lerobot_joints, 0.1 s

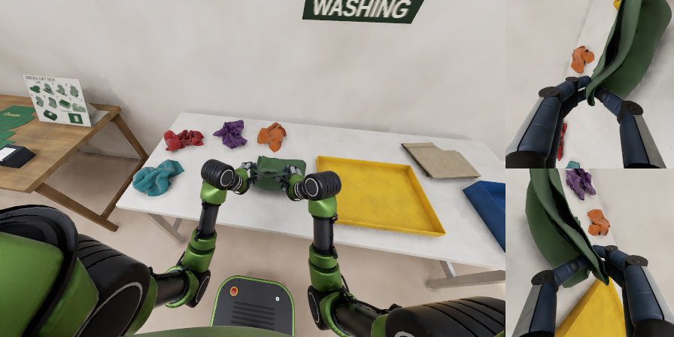R joints -14 3 134 19 -112 27, 535 -66 222, 84 24 -48, 54 -31 78, 0, tips 0 -8 141, 12 9 144, -12 10 144. L joints -13 2 135 20 -112 24, 534 70 224, 84 -27 -47, -53 -30 -79, 0, tips 0 8 146, 12 -7 147, -12 -7 148. Torso joints 571. Base. Head 8 52. Camera 100 10 790, 61 9 -79, 14 -99 0
{"right_j1.pos": -14.3, "right_j2.pos": 2.8, "right_j3.pos": 134.0, "right_j4.pos": 19.0, "right_j5.pos": -112.0, "right_j6.pos": 26.8, "right_grip.pos": 0, "right_thumb_x.pos": 0.0, "right_thumb_y.pos": -8.0, "right_thumb_z.pos": 141.3, "right_index_x.pos": 11.5, "right_index_y.pos": 9.3, "right_index_z.pos": 143.6, "right_middle_x.pos": -11.5, "right_middle_y.pos": 9.9, "right_middle_z.pos": 144.2, "left_j1.pos": -12.8, "left_j2.pos": 2.1, "left_j3.pos": 134.6, "left_j4.pos": 20.3, "left_j5.pos": -111.5, "left_j6.pos": 24.3, "left_grip.pos": 0, "left_thumb_x.pos": 0.0, "left_thumb_y.pos": 8.1, "left_thumb_z.pos": 145.6, "left_index_x.pos": 11.5, "left_index_y.pos": -6.6, "left_index_z.pos": 147.0, "left_middle_x.pos": -11.5, "left_middle_y.pos": -6.6, "left_middle_z.pos": 147.5, "t1.pos": 570.8, "forward.pos": 0.0, "left.pos": 0.0, "turn_left.pos": 0.0, "pan.pos": 8.0, "tilt.pos": 52.0}

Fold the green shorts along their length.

{"right_j1.pos": -14.2, "right_j2.pos": 3.0, "right_j3.pos": 133.5, "right_j4.pos": 19.1, "right_j5.pos": -111.9, "right_j6.pos": 26.8, "right_grip.pos": 0, "right_thumb_x.pos": 0.0, "right_thumb_y.pos": 13.5, "right_thumb_z.pos": 128.5, "right_index_x.pos": 11.5, "right_index_y.pos": -7.9, "right_index_z.pos": 135.4, "right_middle_x.pos": -11.5, "right_middle_y.pos": -8.5, "right_middle_z.pos": 135.2, "left_j1.pos": -12.6, "left_j2.pos": 2.4, "left_j3.pos": 134.1, "left_j4.pos": 20.4, "left_j5.pos": -111.4, "left_j6.pos": 24.2, "left_grip.pos": 0, "left_thumb_x.pos": 0.0, "left_thumb_y.pos": -25.1, "left_thumb_z.pos": 123.5, "left_index_x.pos": 11.5, "left_index_y.pos": 20.1, "left_index_z.pos": 131.9, "left_middle_x.pos": -11.5, "left_middle_y.pos": 21.5, "left_middle_z.pos": 131.2, "t1.pos": 570.8, "forward.pos": 32.3, "left.pos": 0.0, "turn_left.pos": 0.0, "pan.pos": 8.0, "tilt.pos": 52.0}
